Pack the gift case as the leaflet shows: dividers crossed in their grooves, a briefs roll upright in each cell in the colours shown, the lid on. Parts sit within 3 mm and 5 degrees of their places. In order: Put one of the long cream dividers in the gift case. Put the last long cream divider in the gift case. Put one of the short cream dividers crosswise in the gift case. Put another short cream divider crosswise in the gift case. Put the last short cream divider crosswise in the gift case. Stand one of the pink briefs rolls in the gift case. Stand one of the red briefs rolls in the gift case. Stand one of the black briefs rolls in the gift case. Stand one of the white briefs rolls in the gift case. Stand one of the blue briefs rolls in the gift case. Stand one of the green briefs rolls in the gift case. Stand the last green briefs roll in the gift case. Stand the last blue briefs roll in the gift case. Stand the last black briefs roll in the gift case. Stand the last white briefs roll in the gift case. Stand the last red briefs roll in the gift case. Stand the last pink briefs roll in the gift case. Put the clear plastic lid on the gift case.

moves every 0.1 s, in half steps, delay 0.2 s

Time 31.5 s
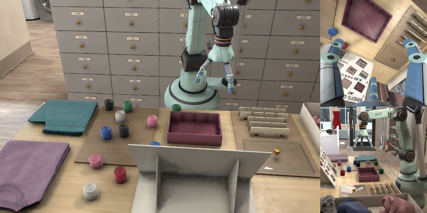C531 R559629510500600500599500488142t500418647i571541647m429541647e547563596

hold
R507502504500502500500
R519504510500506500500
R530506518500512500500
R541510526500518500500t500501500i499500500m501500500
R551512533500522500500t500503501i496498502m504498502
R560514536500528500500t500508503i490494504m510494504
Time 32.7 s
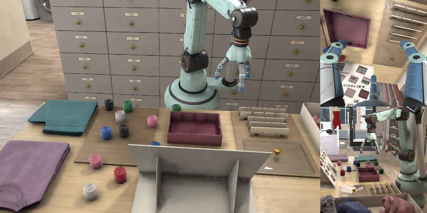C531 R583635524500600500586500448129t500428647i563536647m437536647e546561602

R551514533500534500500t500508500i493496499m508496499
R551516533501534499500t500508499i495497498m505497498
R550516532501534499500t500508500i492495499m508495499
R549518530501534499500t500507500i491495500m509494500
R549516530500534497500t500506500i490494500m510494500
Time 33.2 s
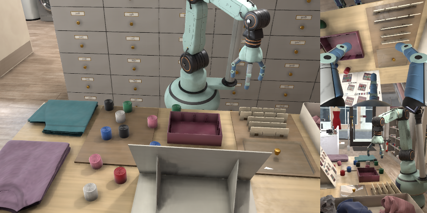C531 R596639533499600500567501426108t500438647i554531647m446531647e546561602

R550518532500534497500t500506500i490494500m510494500
R549522533501534499500t500507500i490494500m510494500
R550526535500536500500t500507500i490494500m510494500
R550526537500534500500t500508500i490494500m510494500
R549530539501534499500t500508500i489494500m511494500
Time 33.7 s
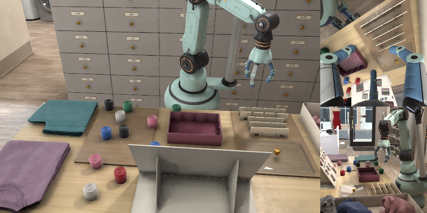C531 R611646543499600499536500407076t500449647i538522647m462521647e549562600

R543536539501534499500t500511500i489494500m511494500
R540544539500534497500t500512500i489494500m511494500
R540550539500534497500t500512500i495497500m505497500
R537558536501532499500t500513500i495497500m505497500
R534564528500530500500t500506499i495497498m505497498
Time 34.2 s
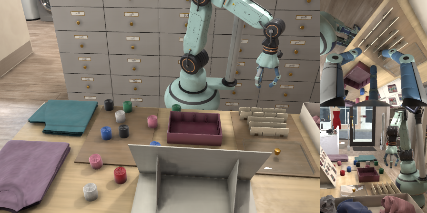C531 R622656552500600500508500400047t500463647i525514647m475514647e554563597

R526564519500522500500t500510497i484491494m516491494
R516560515500512497500t500505500i499499500m501500500
R510552510500506497500t500509498i492495497m508495497
R504544507t500500501i507504503m493504503
R503534503i505503502
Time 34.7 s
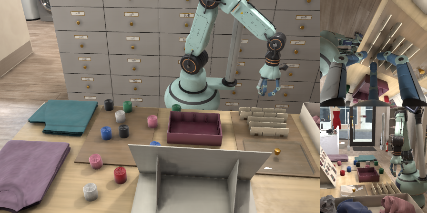C531 R628673558500600500490500401023t500477645i516509644m485509644e562565593

R500526500
R501516499
hold
R500500500
hold
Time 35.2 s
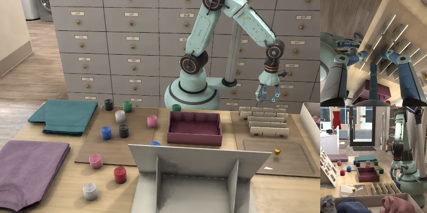C531 R629678558500600500490500401034t500475646i521512647m479512647e565566591

hold
R500504500
R499512499
R500520497t500501500
R500528497i499499500m501499500
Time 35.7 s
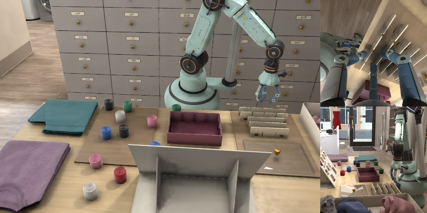C531 R628679558500600500490500401034t500475646i521512647m479512647e566566590

R499534499t500502500i496498499m504498499
R499536499500502500500t500506498i491495496m510495496
R499534499t500502500i496498499m504498499
R499530499t500500501i502501501m498501501
R499524501
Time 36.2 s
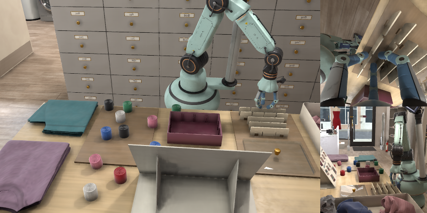C531 R628688557500600500489500401021t500479645i515509644m485509644e570568587

R500520500
R500512500
R500504500
hold
Rt500502500i499500500m501500500
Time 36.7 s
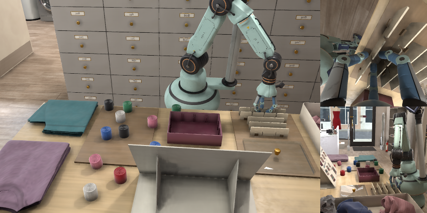C531 R628693557500600500489500401029t500477647i520511646m481511647e572570586

Rt500506500i496498500m504498500
hold
Rt500506500i496498500m504497500
Rt500506500i496498500m504497500
Rt500506500i496498500m504497500
Rt500506500i496497500m504498500
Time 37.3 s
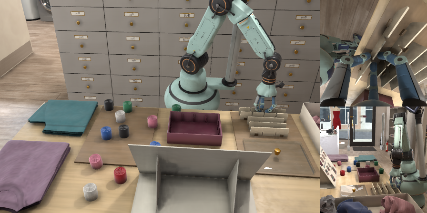C531 R628693557500600500489500401016t500486647i515509647m486508647e572569586

Rt500506500i496497500m505498500
Rt500506500i496497500m505498500
Rt500500499i499500500m505497500
Rm505496499
Rm506495499
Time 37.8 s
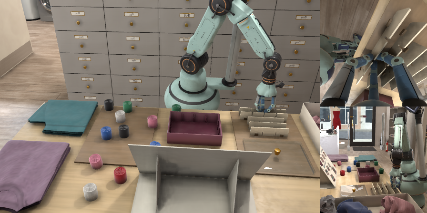C531 R628693558500600500489500401007t500490648i511507647m491507648e572569586

Rt500509496i491494495m509494494
Rt500520490i478487486m521487484
Rt500529482i469482474m530481471
Rt500529479i470481472m531480469
R500496500t500522485i475486479m527483476
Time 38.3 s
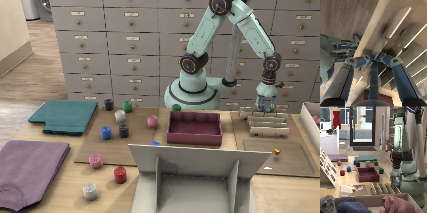C531 R628693558500600500489500401000t500495645i506503644m495504645e572569586

R500486500t500523484i475486478m527483475
R500476500
R499470501i474486477m528483474
R500462503t500524483i474485476m528482473
R501452501i473485476m529484473
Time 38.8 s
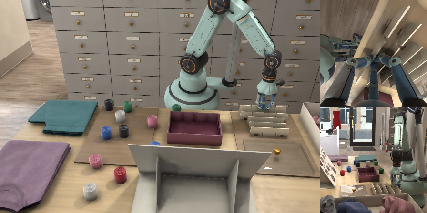C531 R628688558500600500489500401000t500495645i505503644m495502645e569568587

R496444499t500524482i473485475m529483472
R490440496t500525482i472484474m530483471
R476446485
R453460468
R436474454
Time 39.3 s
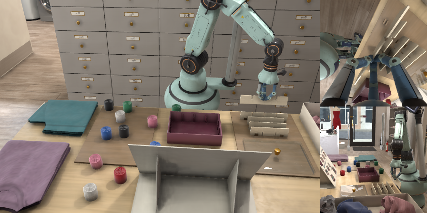C531 R625673556500600500489500401000t500495645i505503644m496502645e561564593

R430486452
R431494453
R433498454
R430498454
R426498456
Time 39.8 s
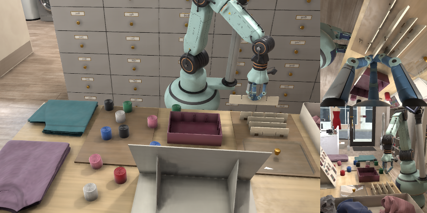C531 R607669544501600500489500401000t500495645i505503644m496502645e552563596

R424498457
R423500459
R423500462
R425498466
R422498469
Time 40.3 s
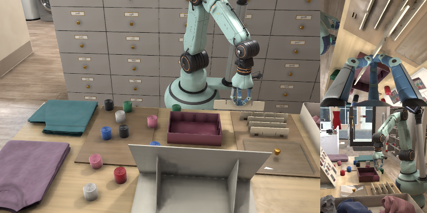C531 R584669531501600500489501401000t500495645i505503644m496502645e549562597

R420500470
R425502474
R429502478
R430504483
R435506484
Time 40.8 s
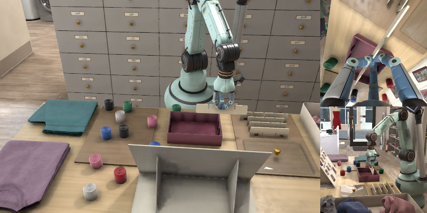C531 R563669524501600500489500401000t500495645i505503644m496502645e547562598

R438508484
R443508487
R450510488
R455512489
R462516491
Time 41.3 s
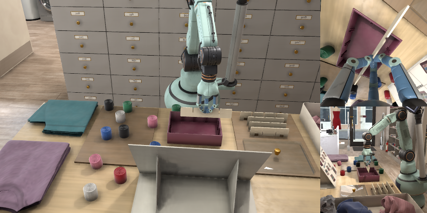C531 R549671521501600500489500401000t500495645i505503644m496502645e546563595

R469518492
R476520493
R482522496
R487520499
R494518500
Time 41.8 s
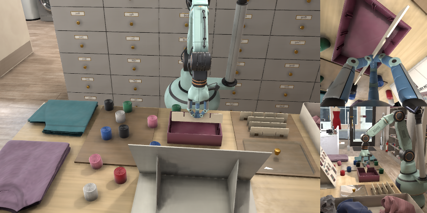C531 R541676519500600500489500401000t500495645i505503644m496502645e545564590

R499512499
hold
R500500500
hold
hold
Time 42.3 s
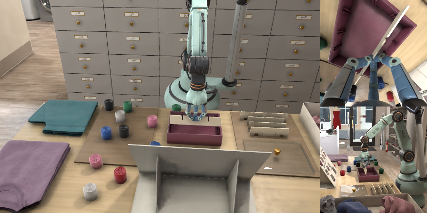C531 R540679519500600500489500401000t500495645i505503644m496502645e545565589

hold
R500500497503498500500
R500502497
R500502497506500500500
R500502497508502500500
R499502496510500498500
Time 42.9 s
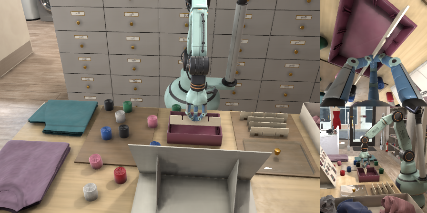C531 R540679518500600503490503401000t500495645i505503644m496502645e545566587

R499504496510500498500
R497504497508500500500
R499502499507500498500
R499502499507500498500
R500502497506500500500
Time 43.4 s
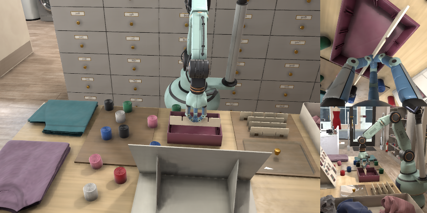C531 R539680518501599511489511401000t500495645i505503644m496502645e544568582

hold
hold
hold
R499502501
R499504501
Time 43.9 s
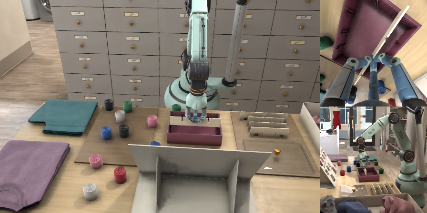C531 R539680518501599513489513401000t500495645i505503644m496502645e544568580

R499506501
R499506501
R500508500
R500508500
R500508500
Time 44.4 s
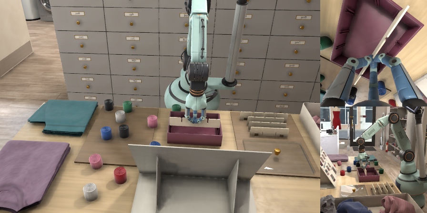C531 R539682518501599513489513401000t500495645i505503644m496502645e544569580

R500510500
R500512500
R500512500
R499510501
R497510500
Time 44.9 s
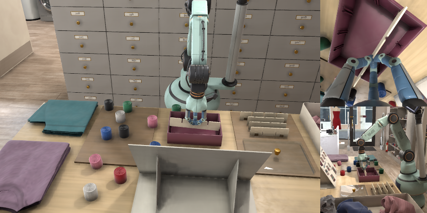C531 R540684518501599513489513401000t500495645i505502644m496502645e544569578

R497510500
R499510499
R499508499
R499508499
R497510500
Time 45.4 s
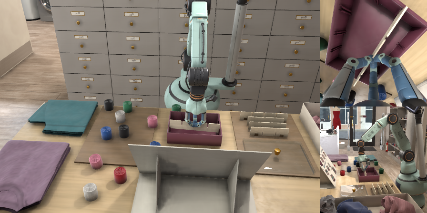C531 R539687518501599514489514402000t500495645i505502644m496502645e544570577

R499510501
R500508500t500525481
R500510500
R500510500
R500508500
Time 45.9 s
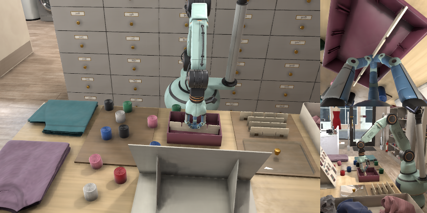C531 R539689518501599513489514401000t500495645i505502644m496502645e544571576

R500508500
R500510500
R500510500
R500510500
R500510500
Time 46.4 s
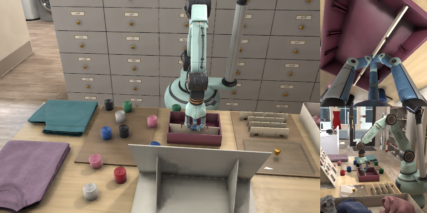C531 R539692518501599513489514401000t500495645i505502644m496502645e543572574

R500508500
R500506500
R501506501
hold
R501504501
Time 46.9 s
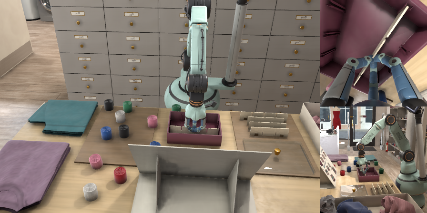C531 R539694518502599513489513401000t500495645i505502644m496502645e543572573

R501506501
hold
R500500500
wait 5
R501502501t500521485i476487480m526485477
R501504501t500518488i480489484m522487482
R501504501500500500500t500512492i485492490m516491488
Rt500501498i496498498m504498497
Rt500493501i505503502m495503501
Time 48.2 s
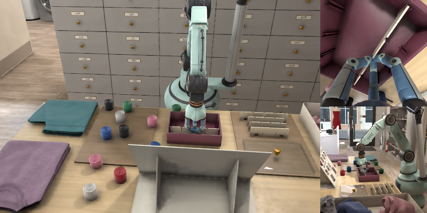C531 R539694518502599513489513401000t500495645i505502644m495502645e543572573

Rt500492502i505504503m494504502
Rt500491502
Rt500491504
Rt500491503m499501500
Rt500492504
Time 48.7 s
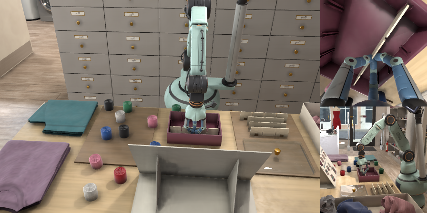C531 R540694518502599513489513401005t500491644i510506646m490506647e543573573

Rt500491504i501500500
hold
Rt500491504
hold
Rt500491504
hold
hold
Rt500491503
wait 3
Rt500491504
hold
hold
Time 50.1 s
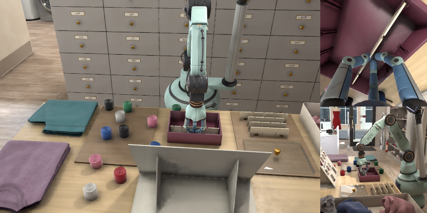C531 R540694517502599513489513401009t500487647i511506647m489506646e543573573

hold
hold
hold
Rt500492503
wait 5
R501506504
R501506504500494500500
R501504504500486500500
R503504506500482500500
R503506506500480500500
R503506506500480500500
R503504506500482500500
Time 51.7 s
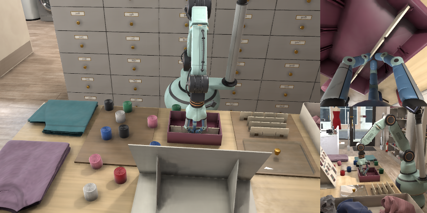C531 R540694518501599513500513401009t500488647i511506647m489506646e544572573

R503504506500482500500
R503504506501480501500
R503502503500480500500t500498501
R501500501500484500500t500506498
R501500501500490500500t500507497
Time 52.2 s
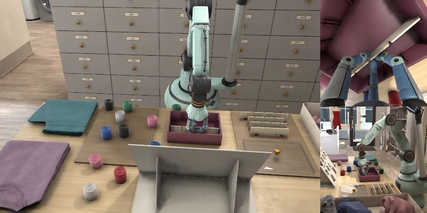C531 R541695519498599513517514402014t500480650i511506647m489506646e544572573

hold
Rt500503498
Rt500503499
Rt500504499
hold
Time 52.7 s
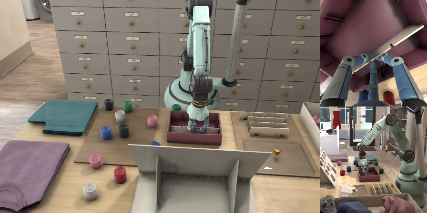C531 R541695519497599513523513404011t500485647i510507647m489506646e545572573

Rt500504498
Rt500498498i506502500m495503500
Rt500494498i510504500m493504500
Rt500493498i511504500
Ri506503500
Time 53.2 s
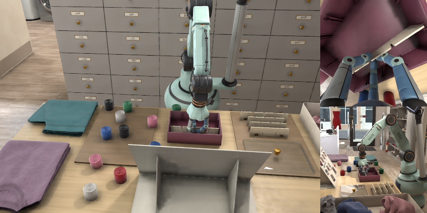C531 R541695519497599513523513404014t500485646i512508646m487507646e545572573

Rt500498501i501501500
Ri498500500
hold
hold
hold
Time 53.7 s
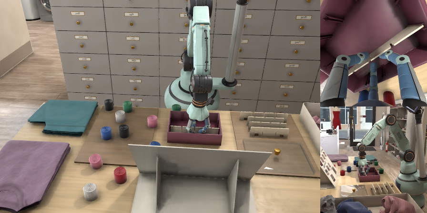C531 R541695519497599513523513404026t500479646i518511646m482510647e545572573

R500490500
R500476500
R501464499
R503454500
R506440500500502500500
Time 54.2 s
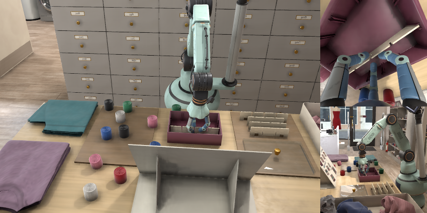C531 R541689519497599513523513404026t500479646i518511646m482510647e545571576

R514432503499504499500
R541442512499508499500
R568460522497510500500
R584474526496512499500
R591484530496512499500
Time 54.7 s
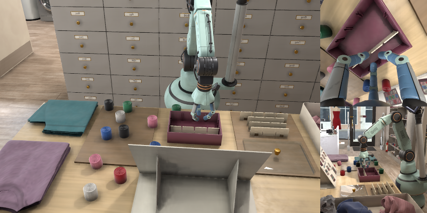C531 R552674522498599510517511402026t500479646i518511646m482510647e547566587

R592490531496514499500
R592492531494514497500t500499500i501500500m499501500
R591494533494514497500
R591496533496516499500
R594496533496516499500
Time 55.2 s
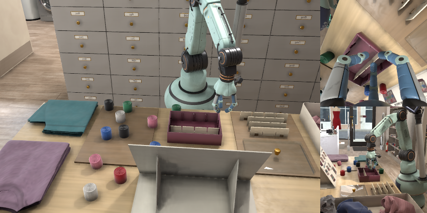C531 R575672529499600506506506400027t500479646i518511646m482511647e549563594

R594496533494514497500
R595498534494512497500
R597500535496512499500
R599502533499510499500
R597504530499508499500t500499500i501501500m499500500
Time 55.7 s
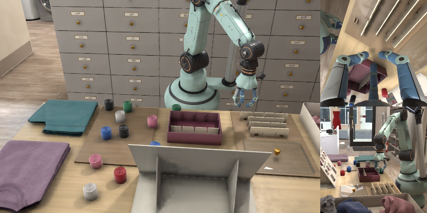C531 R601671538499600500492500400028t500478646i519511646m481511647e552563594

R592506528
R585510530
R577520524
R565530516
R545544508
